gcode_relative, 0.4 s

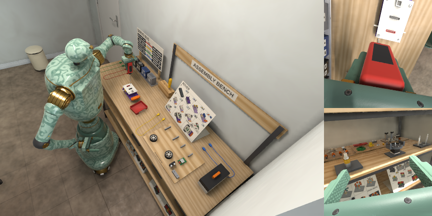R 207 -217 734, 96 26 -7, 27 -94 19, 110. L 276 378 1097, 1 1 -100, -70 -72 -1, 42. Base. Camera 745 -859 2033, -7 67 -74, 97 20 9

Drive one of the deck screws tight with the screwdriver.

T2 G91 G1 X3.5 Y-2.7 Z-11.6 A-1.1 B-0.3 C0.0 S31.8
